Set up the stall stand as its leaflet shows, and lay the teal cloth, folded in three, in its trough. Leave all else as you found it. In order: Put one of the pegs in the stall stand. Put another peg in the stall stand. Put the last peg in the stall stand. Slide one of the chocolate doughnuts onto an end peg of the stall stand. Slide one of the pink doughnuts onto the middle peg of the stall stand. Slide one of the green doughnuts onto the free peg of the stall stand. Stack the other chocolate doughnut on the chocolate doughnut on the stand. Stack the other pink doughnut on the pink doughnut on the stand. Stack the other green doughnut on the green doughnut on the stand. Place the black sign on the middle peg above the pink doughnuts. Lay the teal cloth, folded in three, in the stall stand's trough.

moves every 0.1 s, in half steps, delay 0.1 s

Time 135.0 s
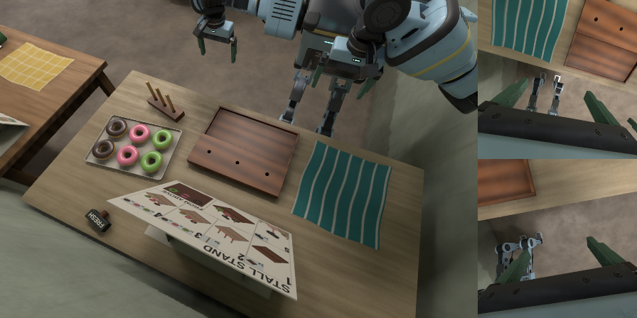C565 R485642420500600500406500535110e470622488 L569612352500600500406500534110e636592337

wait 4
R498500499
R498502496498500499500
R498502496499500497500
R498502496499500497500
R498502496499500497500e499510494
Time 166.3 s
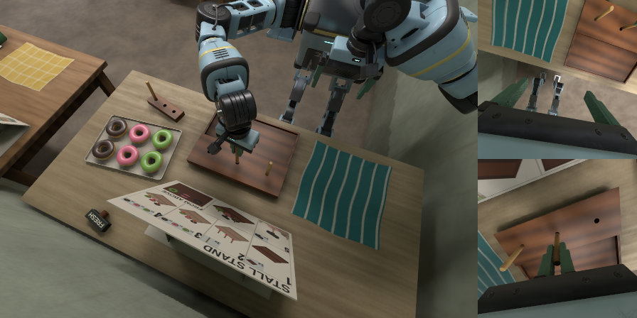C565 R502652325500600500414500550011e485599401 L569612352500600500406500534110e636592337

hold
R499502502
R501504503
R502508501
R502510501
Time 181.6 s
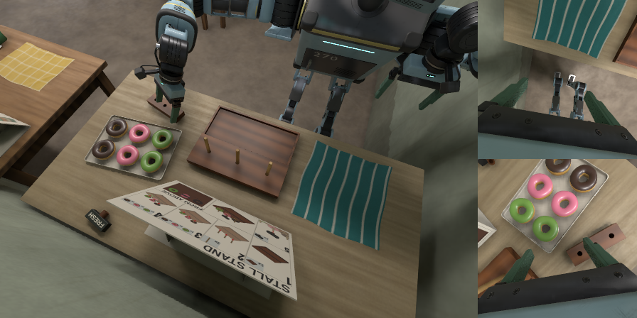C565 R440652365465591477444499583096e463608455 L620624352501600500407501536110e692592336

L493502503
L493502500
hold
R501498498500498500500 B500500500
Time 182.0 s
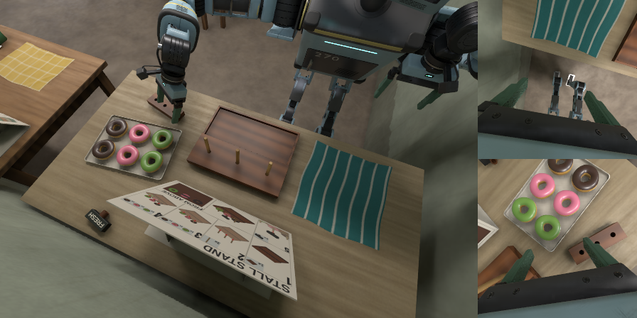C565 R441651364465591478443498582096e463608454 L619624353501600501407500536110e690592335

hold
R503498499 L501500498
B501497500
B504493500
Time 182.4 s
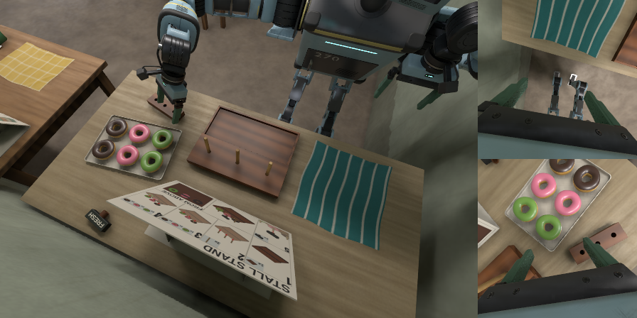C565 R442651364465591477443498582096e463608454 L619624353500600501407500536110e690592335

B507487500
B510481500
B513475500
B516471500
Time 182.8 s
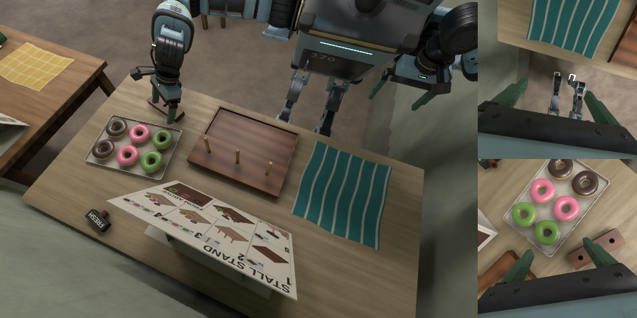C565 R436650363465591477443498582096e457608453 L613624352500600501407500536110e684592335

B518468500
B519467500
B519466500
B518466500
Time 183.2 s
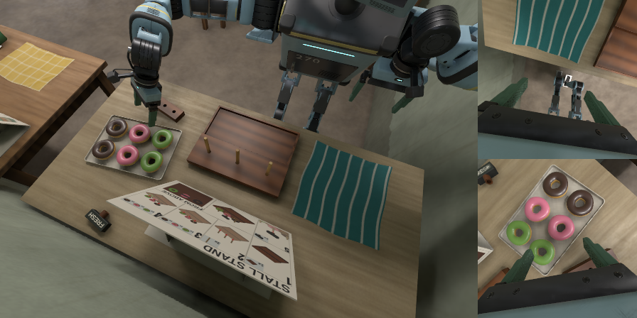C565 R420651361465591477443498582096e442608451 L597624349500600501407500536110e669592332

B517467500
B516470500
B515474500
L503500499 B512479500
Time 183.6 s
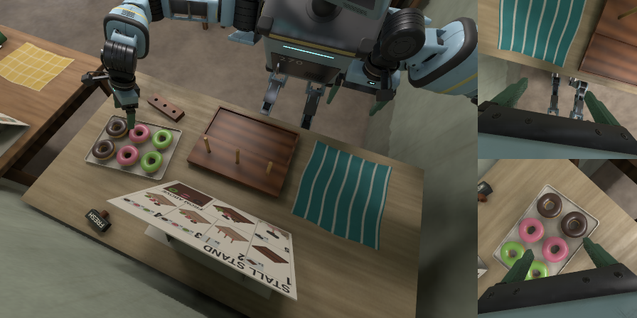C565 R404651359465591477443498582096e426608449 L581624347501600501407500536110e652592330

B509485500
B505490500
hold
hold
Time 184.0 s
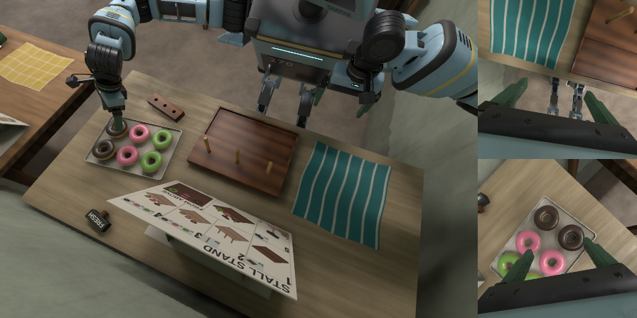C565 R395651357465591477443498582096e417608447 L573624346501600501407500536110e644592328

hold
hold
hold
hold
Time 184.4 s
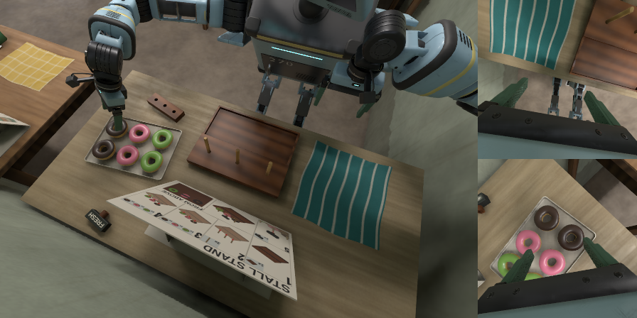C565 R396651357465591477443498582096e417608447 L573624346500600501407500536110e644592329

hold
hold
R496506502499502502500
R489514505
R483522510498504503500
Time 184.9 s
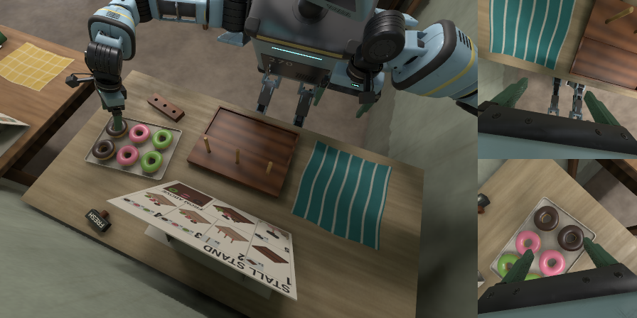C565 R395651358464591477443498582096e417609447 L573624346501600501407500536110e644592329

R478526511497506505500
R476530513495508504500
R475532515494508505500
R476536513495506507500
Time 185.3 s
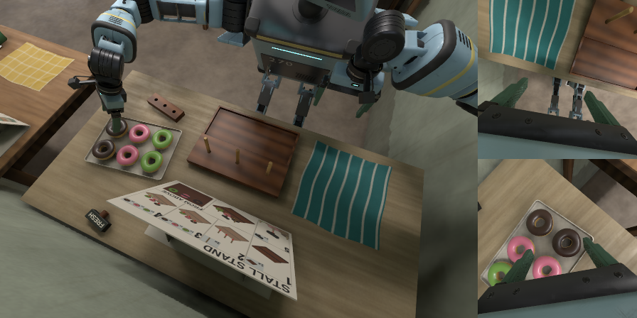C565 R391657360461589477447499585096e417611450 L573624346501600501407500536110e644592329

R480538511497506505500
R485540507498504503500
R492542504
R496540502497502501500
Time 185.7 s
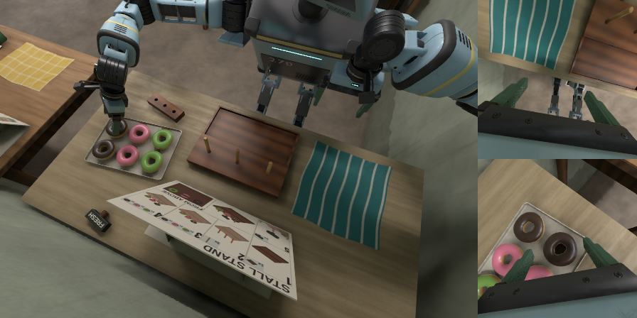C565 R386665362457587476451499587096e417614453 L573624346501600501407500536110e644592329

R499538502
R500530500500500500500
R500520500
R500510500
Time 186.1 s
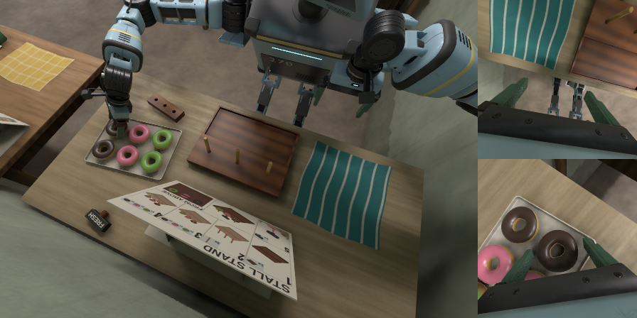C565 R386674363456587476451500587096e417616453 L573624346501600501407500536110e644592329

hold
hold
R500500500500500500497
R500500500500500500508
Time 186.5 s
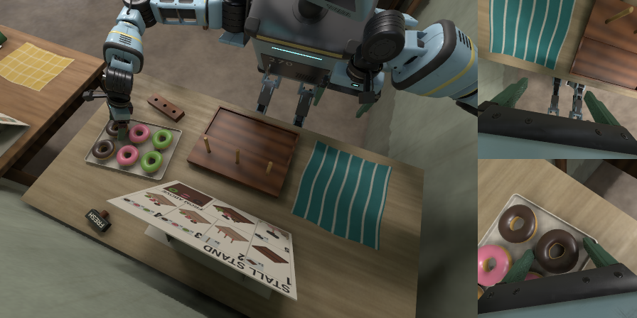C565 R386674363456587476451500587096e417616453 L573624346501600501407500536110e644592329

R500500500500500500497
hold
R500500500500500500497
hold
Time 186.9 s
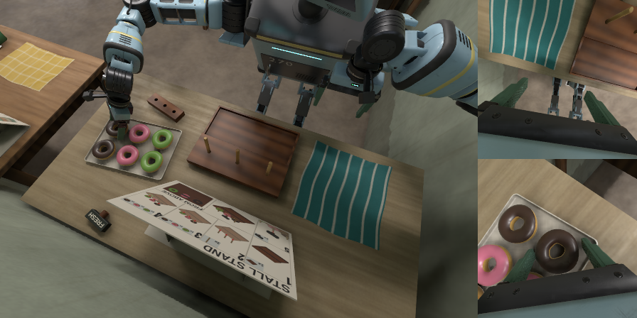C565 R386674363456587476451500587090e417616453 L573624346501600501407500536110e644592329

R500500500500500500497
hold
R500500500500500500497
hold
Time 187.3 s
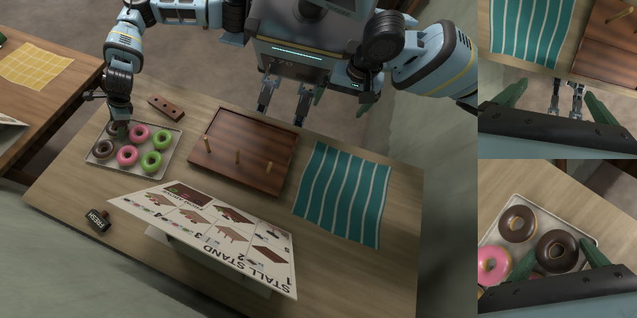C565 R386674363456587476451500587084e417616453 L573624346501600501407500536110e644592329

R500500500500500500497
hold
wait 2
R500484500 L502500497
R501466498 L506500495
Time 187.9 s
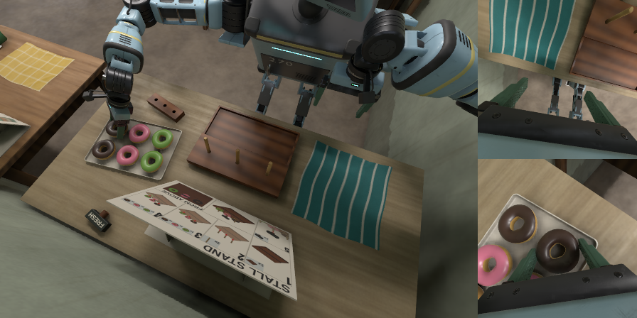C565 R386674363456587476451500587080e417616453 L573624346501600501407500536110e644592329

R503448499 L511500491
R504436501e502482504 L515500489e508504503
R514426497500498500500 L516500487e521506505
R527426489500494500500 L517500485
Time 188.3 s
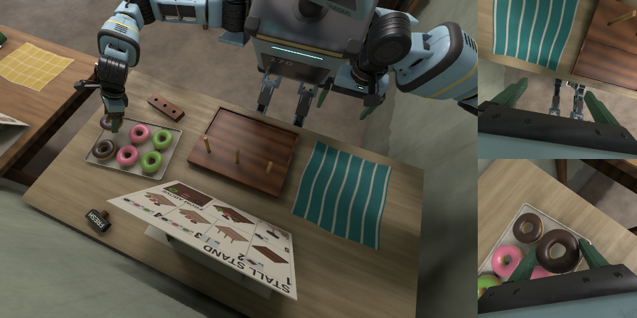C565 R387662363456586475451500587080e417614454 L575624344501600501407500536110e646593329

R549440483502490501500 L519500484
R569456475500488500500e503476482 L517500483500498500500
R580470473500486500500e501478481 L517502483
R583472472500486500500 L519500484e524496512
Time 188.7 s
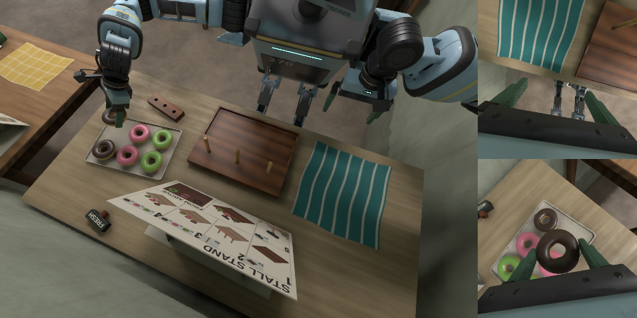C565 R399650358458586472444500583080e417610451 L579624340500600501406500535110e650594330

R581478474501486498500 L519500484e526490515
R581478471500486500500 L517500485e521496512
R581480471500486500500 L517500485e520502509
R579480470500484500500 L519502484
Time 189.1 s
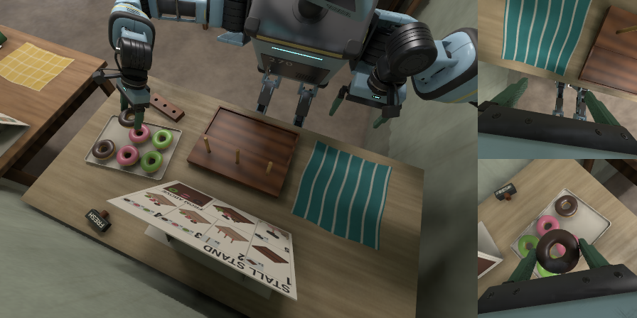C565 R417645352461586468436500577080e418606445 L583624337500600501406500535110e655594333

R581480471500484500500 L519502484
R583480472500486500500 L517500485499498502500
R583480472501486498500 L517500483
R581480471501486498500e515472450 L518500481
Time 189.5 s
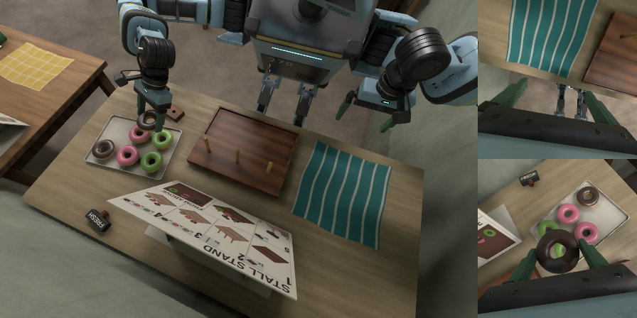C565 R437640345466586463426500568080e420601433 L588624333500600500406499534110e660596335

R584484470500488500500e517468451 L517500483
R584488470500488500500 L517500485
R584496470500490500500 L516500487
R585500469500490500500 L514500487
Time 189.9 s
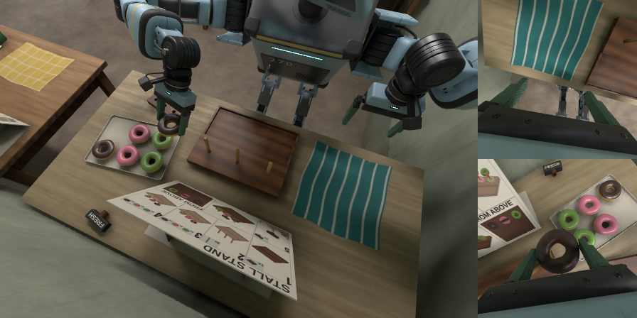C565 R453637339469587461421499562080e423596424 L591624329500600500406500534110e662597336

R585500469498490499500e533478438 L510500490
R585500469498492499500 L507500493
R584500470500492500500
R585502472501492498500 L501502498
